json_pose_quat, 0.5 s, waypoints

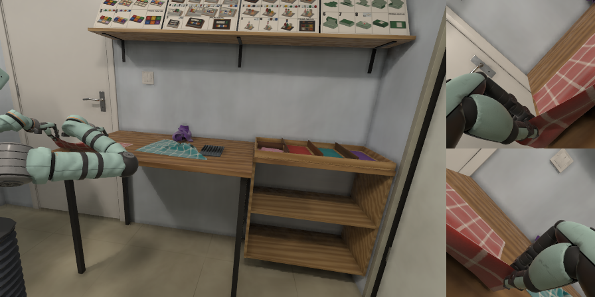R 653 -131 867, 48 0 -88, 88 1 48, 0, tips 10 30 106, 14 43 105, 2 42 106. L 653 126 867, 48 0 -88, -88 0 -48, 0, tips 12 -31 106, 18 -42 105, 4 -44 107. Base. Camera -287 -853 1158, 95 13 -27, 15 -99 6
{"right": {"position": [0.653, -0.131, 0.867], "rotation": [0.177, 0.682, 0.688, 0.173], "gripper": 0.000, "thumb": [0.010, 0.030, 0.106], "index": [0.014, 0.043, 0.105], "middle": [0.002, 0.042, 0.106]}, "left": {"position": [0.653, 0.126, 0.867], "rotation": [0.174, -0.684, 0.687, -0.173], "gripper": 0.000, "thumb": [0.012, -0.031, 0.106], "index": [0.018, -0.042, 0.105], "middle": [0.004, -0.044, 0.107]}, "base": [0.000, 0.000, 0.000]}

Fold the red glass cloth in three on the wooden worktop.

{"right": {"position": [0.685, -0.131, 0.883], "rotation": [0.077, 0.696, 0.710, 0.077], "thumb": [0.014, 0.050, 0.099], "index": [0.016, 0.031, 0.101], "middle": [0.003, 0.036, 0.103]}, "left": {"position": [0.684, 0.125, 0.883], "rotation": [0.073, -0.699, 0.708, -0.072], "thumb": [0.014, -0.050, 0.099], "index": [0.017, -0.032, 0.102], "middle": [0.004, -0.036, 0.103]}}
